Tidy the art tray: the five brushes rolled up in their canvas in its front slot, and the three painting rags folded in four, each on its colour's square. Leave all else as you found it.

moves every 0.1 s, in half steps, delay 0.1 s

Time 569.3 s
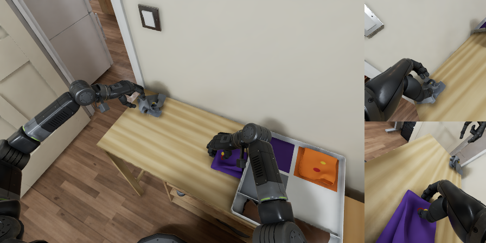C554 R530687340502600499408502540029t515525625i524569625m506569625r490540566l479539560e552638257 L446653388531594516430534438033t515477624i524429625m506429625r490460566l479461559e359631313

R503504497t500506500i500495500m500495500
R505502496
R506502494i500495500
R506502494t500506500i500495500m500495500
R506502494t500506500i500495500m500495500
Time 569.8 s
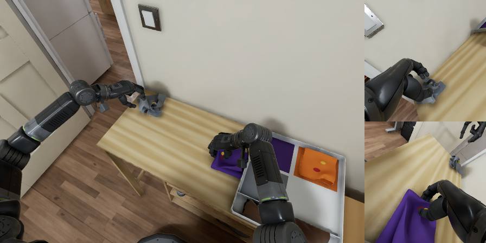C554 R530687340502600499409502540021t515528625i524564625m506565625r490540566l479539560e552638257 L446653388531594516430534438033t515477624i524429625m506429625r490460566l479461559e359631313

R505502496t500506500i500494500m500495500
R507504495t500507499i500493499m500494499
R506504494t500508499i500492499m500494500
R506502494t500508499i500493499m500495500
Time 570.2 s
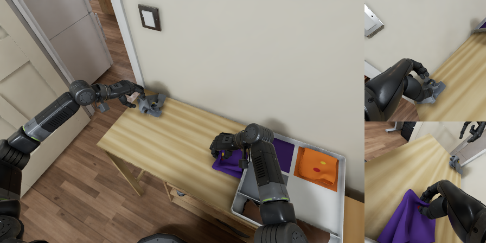C554 R531687340502600500408502540013t515532625i524560626m506560626r490540566l479539560e553638257 L446653388531594516430534438033t515477624i524429625m506429625r490460566l479461559e359631313

R504502494i499494500m500495500
R505504496t500507499i499494499m500493499
Rt499507499i499493499m500493499
Rt499502499i500493498m500498499
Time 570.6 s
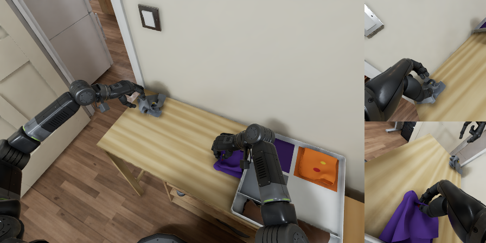C554 R532687339502600500408502540003t516537625i524554626m506556626r490540566l479539560e553638256 L446653388531594516430534438033t515477624i524429625m506429625r490460566l479461559e359631313

R502502495t499505498i499497499m500497498
Rt500511497i498496498m499494497r500500499l500500499
Rt500515496i498495498m499492497r500500497l500500497
Rt501517495i498493498m499491497l501500497
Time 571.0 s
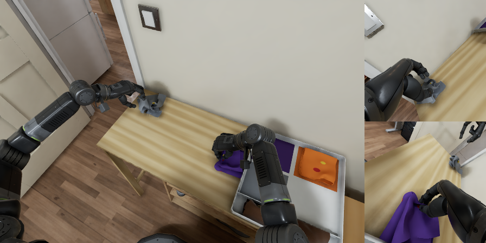C554 R532687339502600500408502540001t516537625i524551626m507554626r490540566l479539560e553638256 L446653388531594516430534438033t515477624i524429625m506429625r490460566l479461559e359631313

Rr500500497
Rr500500497l501501498
R503504497i498493497m499492496l501500498
Rr500500497l500500498
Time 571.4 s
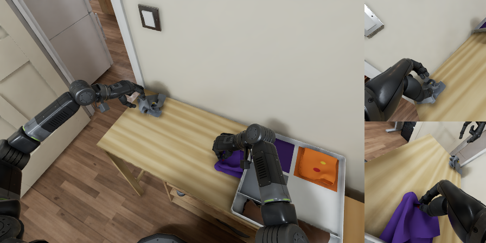C554 R532686339502600500408502540000t515537626i524551626m506553627r491540562l479540556e553638256 L446653388531594516430534438033t515477624i524429625m506429625r490460566l479461559e359631313

Rr499500497l500500498
Rm500492496l500500498
Rr500501497l500501498
R504504494t501514495i498495498m500494496r500500499l500500499
R507504489t500503498i500504500m500502498r500500502l501500502
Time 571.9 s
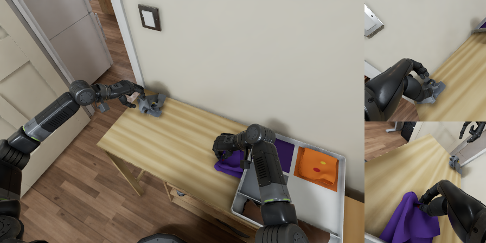C554 R532686339502600500408502540000t516538625i524551626m507553626r490540558l479540553e553638256 L446653388531594516430534438033t515477624i524429625m506429625r490460566l479461559e359631313

R510504486t499491499i500515501m500512499r500499504l501499506
R510504486t500487499i500516500m500514499r500500507l500499505
R508502487t500484500i500516499m499514500
R509500488t500486500m500506500l500500502
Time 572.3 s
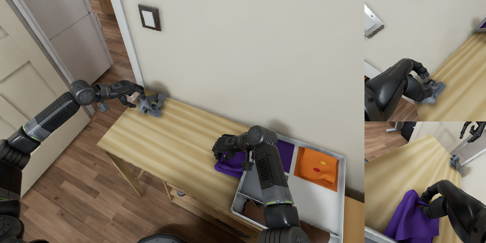C554 R534687337502600500408502540014t515534624i524563626m507563625r490540562l479539557e555639254 L447653388531594516430534438033t515477624i524429625m506429625r490460566l479461559e359631313

R507500491t500489500i500502499r500500502l500500502
Ri500499500r500500501
hold
Rt500497501
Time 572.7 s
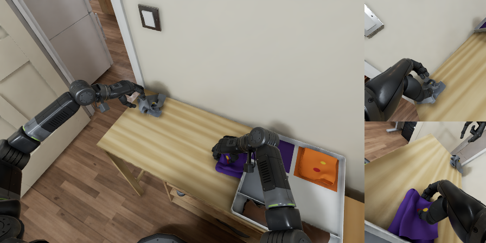C554 R535687336502600499408502540033t515522623i524570625m507569625r490540566l479539560e556639253 L446653388531594516430534438033t515477624i524429625m506429625r490460566l479461559e359631313

Rt500498501
Rt500499501
R503500497t500500501
R501496497t500500501
R501488497501500502500t500501501
R499476498501500504500
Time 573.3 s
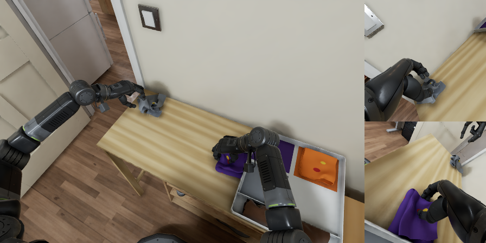C554 R535686336502600499408502540032t515522625i524569625m507569625r490540566l479539560e556639253 L446653388531594516430534438033t515477624i524429625m506429625r490460566l479461559e359631313

R497464499502500506500t500502500
R495460498502500506500t500502499
R495460498502500506500
R497460497502500506500
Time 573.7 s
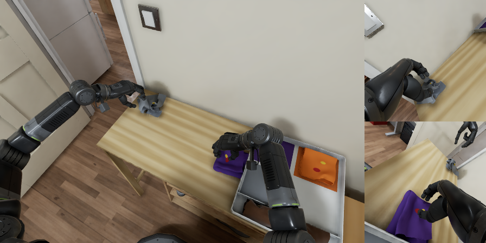C554 R534680336498600500408498540030t515524624i524569625m507569625r490540566l479539560e557637253 L446653388531594516430534438033t515477624i524429625m506429625r490460566l479461559e359631313

R499460496503500508500
R499462498503500508500
R500466500504500505500
R499474498503500503500
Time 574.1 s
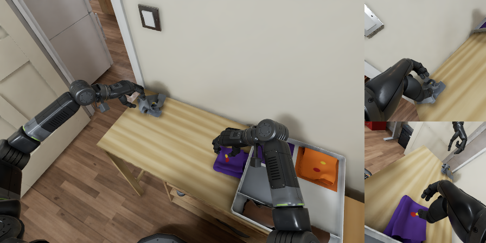C554 R533672336494600502409493540030t515524624i524569625m507569625r490540566l479539560e558636253 L446653388531594516430534438033t515477624i524429625m506429625r490460566l479461559e358631313

R499480496501500504500
R499486498
hold
hold
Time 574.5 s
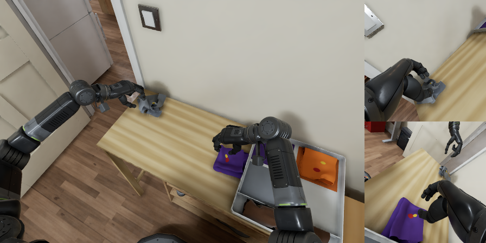C554 R533668337492600503409491540030t515524624i524569625m507569625r490540566l479539560e559635253 L446653388531594516430534438033t515477624i524429625m506429625r490460566l479461559e358631313

hold
R504500499500508500500t500498500i500502500m500502500
R508500499500518500500
R513500502499524498500
R516502503497528499500
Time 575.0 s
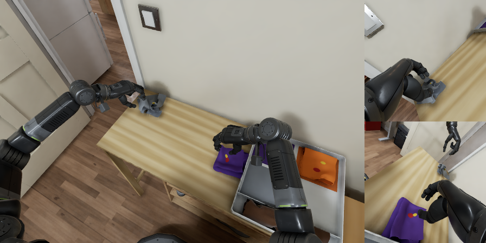C554 R534668337492600504412491546033t515523624i524571625m507571625r490540566l479539560e560635251 L446653388531594516430534438033t515477624i524429625m506429625r490460566l479461559e358631313

R516502503497532499500
R515502505499534498500
R515502505499532496500
R516502503497532497500e512498485
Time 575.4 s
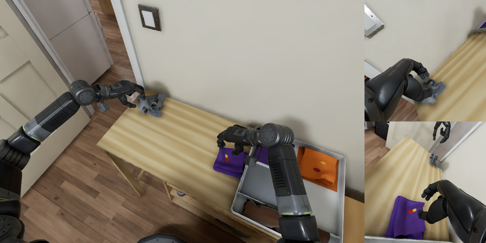C554 R537669338494600503424493565034t515522624i524571625m507571625r490540566l479539560e562637248 L446653388531594516430534438033t515477624i524429625m506429625r490460566l479461559e358631313

R516500503497532499500e514498484
R517500505499532498500
R514502503499532498500
R514500503499532498500
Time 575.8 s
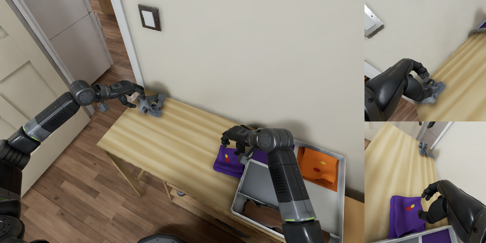C554 R540670340497600502442496581034t515522624i524571625m507571625r490540566l479539560e564637245 L446653388531594516430534438033t515477624i524429625m506429625r490460566l479461559e359631313

R516502503499532498500
R517502505497532499500
R515502505497532499500
R512504504497532497500
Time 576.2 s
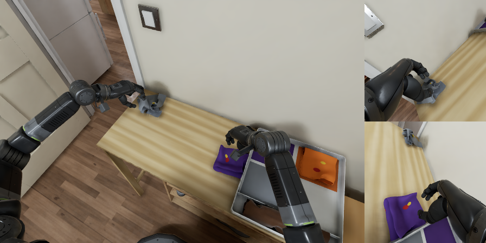C554 R544671341498600502463498593034t515522624i524571625m507571625r490540566l479539560e565638243 L446653388531594516430534438033t515477624i524429625m506429625r490460566l479461559e358631313

R514510503497532497500
R515516505497532499500
R515522505497532499500
R514524503497532499500
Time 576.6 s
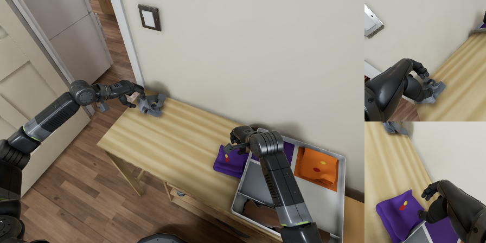C554 R547673342500600499487501599034t515522624i524571625m507571625r490540566l479539560e565639243 L446653388531594516430534438033t515477624i524429625m506429625r490460566l479461559e358631313

R512526504497530499500
R513528506497530499500
R510532503498522501500
R506534500500512500500
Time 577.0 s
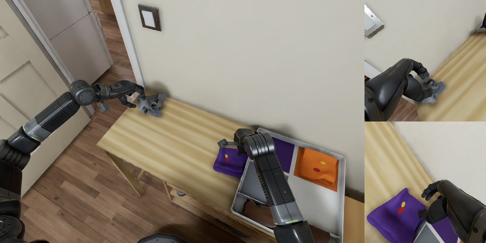C554 R549679344500600497510503599034t515522624i524571625m507571625r490540566l479539560e562641245 L446653388531594516430534438033t515477624i524429625m506429625r490460566l479461559e358631313

R504530499
R501520497
R501510497
R501502497
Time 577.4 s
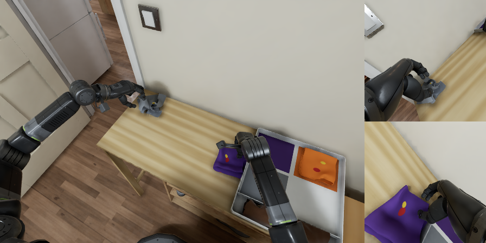C554 R550686344499600497516503599034t515522624i524571625m507571625r490540566l479539560e560644244 L446653388531594516430534438033t515477624i524429625m506429625r490460566l479461559e359631313

hold
hold
Rt500501500
hold
hold
R501500497
hold
Rt500501501
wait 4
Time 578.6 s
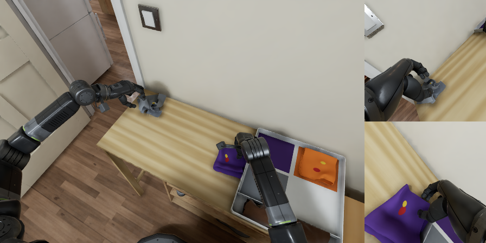C554 R550686344500600497516503599033t515523625i524571625m507571625r490540566l479539560e560644244 L446653388531594516430534438033t515477624i524429625m506429625r490460566l479461559e359631313

hold
R500502500t500508499i500496500m500495500
R501500502
R501500504i500496500m500495500
R501500504t500506500i500496500m500495500
R501500504i500496500m500495500
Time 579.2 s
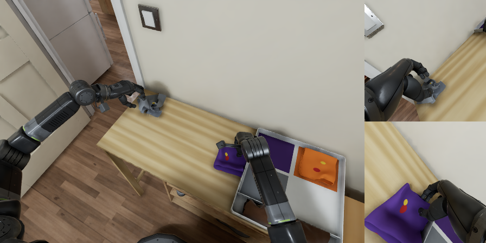C554 R550686345500600497515503599023t515528625i524567625m507566625r490540566l479539560e560644245 L446653388531594516430534438033t515477624i524429625m506429625r490460566l479461559e359631313

R503500503t500505500i500495500m500495500
Rt500507499i500495500m500495500
R503502501t500508499i500494500m500495500
R503500501i500494500m500495500
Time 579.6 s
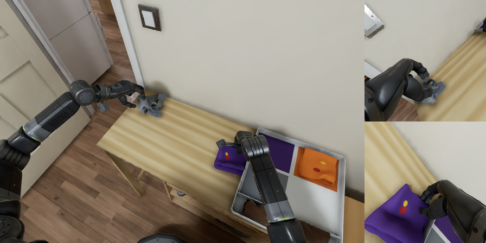C554 R550686346500600497516503599015t514531625i524563626m507560625r490540566l479539560e559643246 L446653388531594516430534438033t515477624i524429625m506429625r490460566l479461559e359631313

R501500504i499493500m500495500
Rt501500500i499493500m500494500
R501500502i499493500m500494500
Ri500492499m499494499
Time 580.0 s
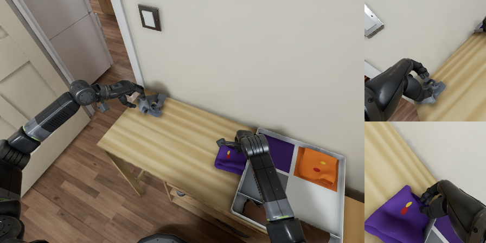C554 R551686347500600497516503599007t514533625i524556626m507554626r490540566l479539560e559643247 L446653388531594516430534438033t515477624i524429625m506429625r490460566l479461559e359631313

R502500499i500491498m499493499
R501500497t501507498i499496498m499497498
Rt501512497i498496498m500495497r500501498l500500498
Rt501516496i498496499m500495497r500500497l501500497
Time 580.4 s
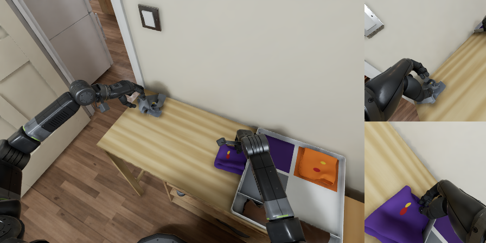C554 R551686348500600497516503599002t515533625i524549625m506550626r490540566l479539560e559643247 L446653388531594516430534438033t515477624i524429625m506429625r490460566l479461559e359631313

Rt501514496r500500497
Rr500500497l501501497
Rt501513496m499494497r500500497
Rr500500497l500500498
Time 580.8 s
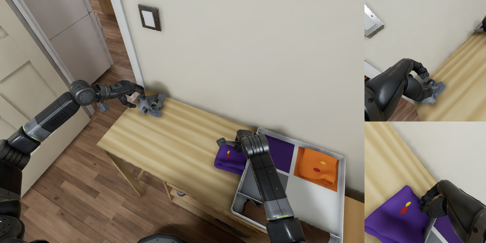C554 R551686348500600497516503599000t515535625i523550626m507551626r490540562l479540556e559643247 L446653388531594516430534438033t515477624i524429625m506429625r490460566l479461559e359631313

Rr500500497l500500498
Rl500500498
R501494496r500501497l500501498
R501486496l500501498
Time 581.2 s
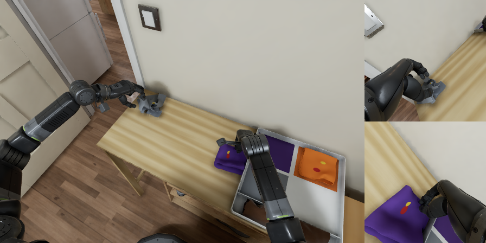C554 R551686347500600497516503599000t515535625i523550626m507551626r490540559l479540553e559643247 L446653388531594516430534438033t515477624i524429625m506429625r490460566l479461559e359631313

R499478498i499494498
R496470499m499494497r499501499l500501499
R490466497503502501500r499501499l500501499
R488468496506506500500
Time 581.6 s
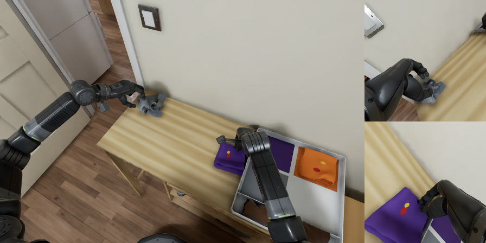C554 R550681348500600497516503599000t515536625i524549625m507551625r490541557l478541552e559642248 L446653388531594516430534438033t515477624i524429625m506429625r490460566l479461559e358631313

R485468495508508497500r500501499
R485468493508506497500
R485468495508506499500r500501499
R486472497508506499500
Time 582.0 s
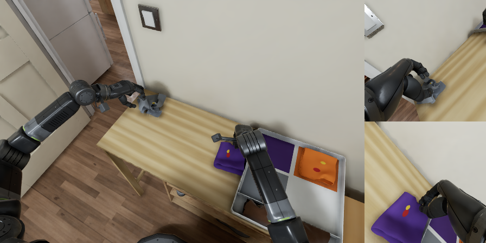C554 R547675347501600503521497598000t515536625i524549625m506551625r490542556l478542551e560642247 L446653388531594516430534438033t515477624i524429625m506429625r490460566l479461559e358631313

R488478496
R492482495504502499500
R495488498
R499494496500502500500
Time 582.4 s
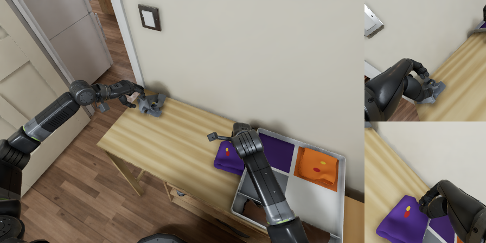C554 R544671347502600507523493597000t515536625i524549625m506551625r490543556l478542551e561642246 L446653388531594516430534438033t515477624i524429625m506429625r490460566l479461559e359631313

hold
R501498497
hold
R497490499502500499500 L504496492497500499500t500496500i500502500m500502500
R492476496 L508496487492502495500t501492499i500504499m500504499r500500499l500499499
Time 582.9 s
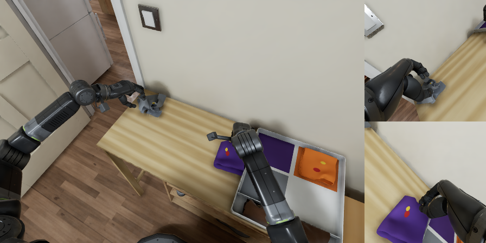C554 R544670347502600507524493597000t515536625i524549625m506551625r490543556l478542551e560642246 L447653388531594516430534438033t515477624i524429625m506429625r490460566l479461559e359631313

R485460495504502501500 L515496482486502490500t500497500i500501500m500502500r500500501l500499500
R481446494508504499500 L521498475481502488500t500501500
R478438493508504497500 L526498472478504487500r500500501
R478436493506502498500 L525498470476504485500l501501501
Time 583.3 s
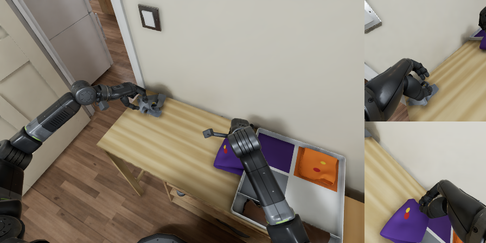C554 R541661346503599511526489596000t515536625i524549625m506551625r490543556l478542551e561640247 L450653383538592505431532435027t515474624i524431625m506432625r490460566l478460559e359632313

R478434491506502498500e503474514 L525498470476504485500
R476432492508504497500e503474514 L523500470476504485500
R478432491508504499500 L523500470476504485500
R478434491506502500500 L523500470477504485500
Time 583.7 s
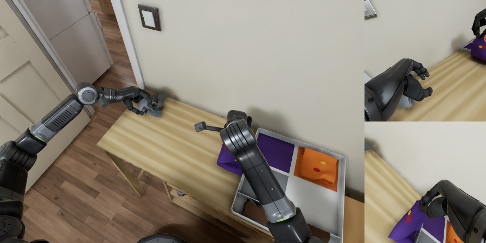C554 R536647345505599516528483595000t516538624i523547625m506550625r490543556l478542551e561636250 L456653376548587487432527432029t515475624i524431625m506432625r490460566l479461560e362635314

R480434490504502499500 L524498472477502485500
R482434492504502499500 L525500474477502485500
R481434490504502499500 L526500478477502483500
R483434487504500499500 L524502479477502483500
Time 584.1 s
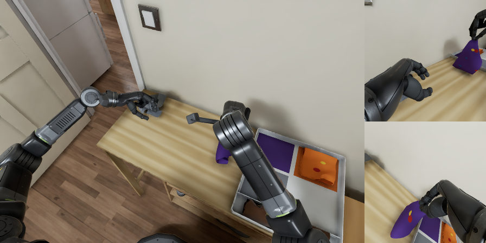C554 R531633344506598519529480593000t516538624i523547625m506550625r490543556l478542551e560630254 L462653371558577472434523429029t515475624i524431625m506432625r490460566l479461560e364638313

R484434486504500499500 L524502479477502483500
R484432486504502499500 L525504480479500482500
R483434489504502499500 L527504480479500482500
R481436490504502499500e492458520 L526504478477500483500
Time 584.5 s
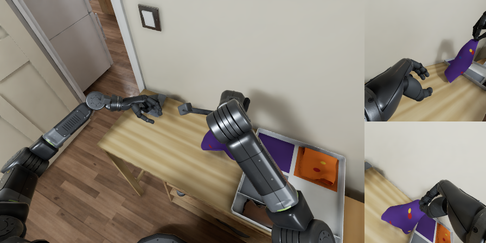C554 R528619342507597522530477593000t516538624i523547625m506550625r490543556l478542551e559624258 L467654366567562459436520425029t515475624i524431625m506432625r490460566l479461560e367643312

R483438489 L525502480479500484500
R485442488504502499500 L524504483480500486500
R488452491 L520502484483502489500
R491464493 L514500486488502491500
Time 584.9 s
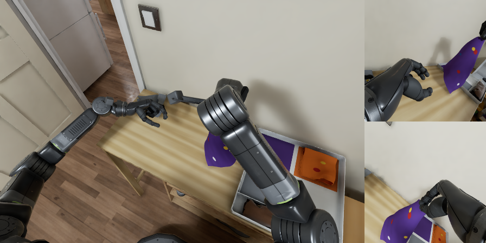C554 R524607340508597524531474592000t516538624i523547625m506550625r490543556l478542551e557615262 L472654363573547450438515423029t515475624i524431625m506432625r490460566l479461560e371649311

R495476493502500499500 L508500493494500494500
L503498497
hold
hold
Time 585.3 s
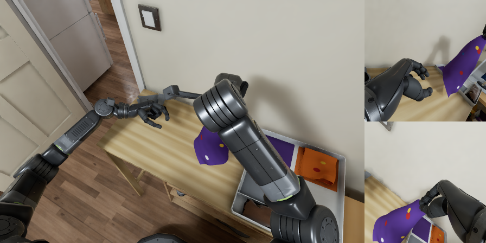C554 R523603340509596525531473591000t516538624i523547625m506550625r490543556l478542551e556612263 L474654361574542448438514423029t515475624i524431625m506432625r490460566l479461560e372651310

hold
hold
hold
hold
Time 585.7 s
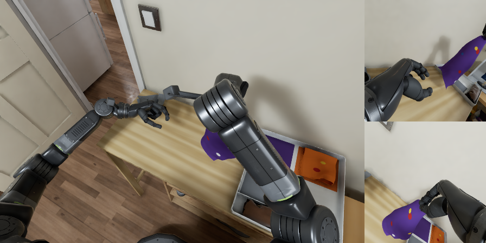C554 R523603340509596525531473591000t516538624i523547625m506550625r490543556l478542551e556612263 L474654361574542448438514423029t515475624i524431625m506432625r490460566l479461560e372651310

hold
hold
hold
hold
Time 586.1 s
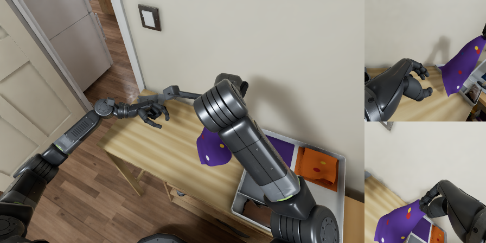C554 R523603340509596525531473591000t516538624i523547625m506550625r490543556l478542551e556612263 L474654361574542448438514423029t515475624i524431625m506432625r490460566l479461560e372651310

hold
hold
hold
hold
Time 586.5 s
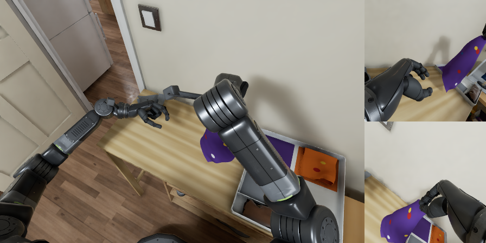C554 R523603340509596525531473591000t516538624i523547625m506550625r490543556l478542551e556612263 L474654361574542448438514423029t515475624i524431625m506432625r490460566l479461560e372651310

hold
hold
hold
hold
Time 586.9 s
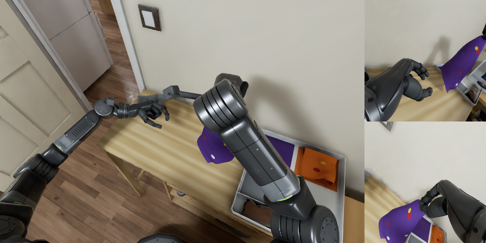C554 R523603340509596525531473591000t516538624i523547625m506550625r490543556l478542551e556612263 L474654361574542448438514423029t515475624i524431625m506432625r490460566l479461560e372651310

hold
hold
hold
hold
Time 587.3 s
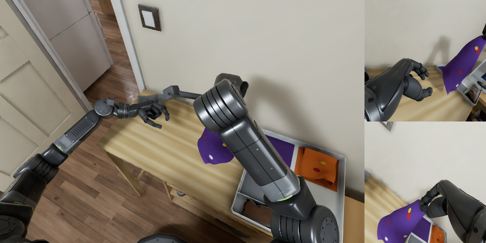C554 R523603340509596525531473591000t516538624i523547625m506550625r490543556l478542551e556612263 L474654361574542448438514423029t515475624i524431625m506432625r490460566l479461560e372651310

hold
hold
hold
hold
